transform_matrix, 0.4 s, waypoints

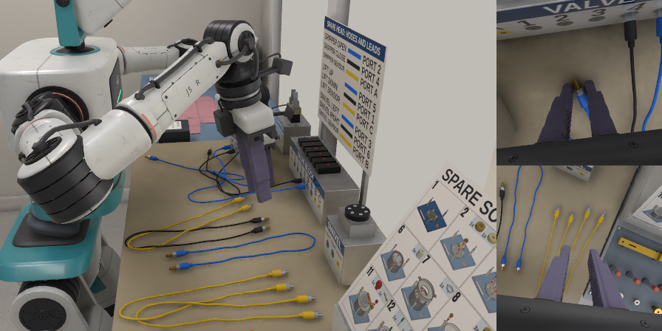R 404 -349 1102, 19 5 -98, 25 -97 0, 27. L 527 156 858, 17 0 -99, 2 -100 0, 20. Base. Camera 270 -1067 1497, 14 89 -43, 99 -15 1
right matrix: 0.949 0.248 0.194 0.404 0.244 -0.969 0.047 -0.349 0.200 0.003 -0.980 1.102; gripper: 0.027
left matrix: 0.986 0.019 0.167 0.527 0.019 -1.000 0.005 0.156 0.167 -0.001 -0.986 0.858; gripper: 0.020
base: 0.000 0.000 0.000

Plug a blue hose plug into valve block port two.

left matrix: 0.986 0.020 0.165 0.527 0.019 -1.000 0.004 0.155 0.165 0.000 -0.986 0.858; gripper: 0.000
